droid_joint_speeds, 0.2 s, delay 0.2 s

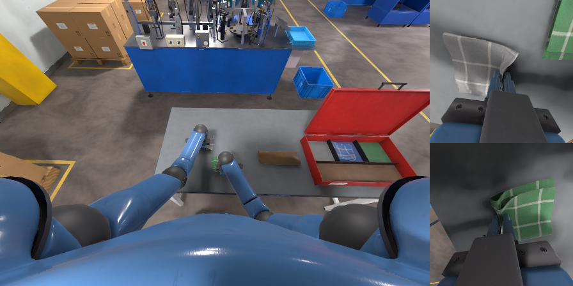R joints -27 1 91 -2 -87 -69, 423 -50 815, 9 1 -100, 99 10 9, 11. L joints -16 28 53 -1 -76 -77, 593 77 814, 9 0 -100, -99 5 -9, 11. Torso joints 759. Base. Head 0 58. Camera 97 0 1671, 53 0 -85, 0 -100 0

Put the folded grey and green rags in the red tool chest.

[0.01, 0.02, -0.02, 0.00, 0.00, -0.01, 0.92, 0.00, 0.03, -0.06, 0.00, 0.04, 0.00, 0.92, 0.000, 0.000, 0.000, 0.00, 0.00, 0.00]
